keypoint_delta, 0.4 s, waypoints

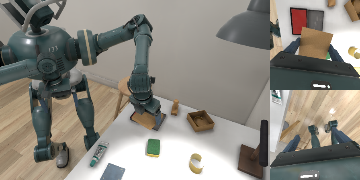R -305 548 584, 0 100 0, -96 0 -28, 110. L 54 577 559, 17 96 21, 78 0 -63, 92. Camera 679, 0 62 78, 100 0 0

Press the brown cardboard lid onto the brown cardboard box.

L616479524474501449562500502
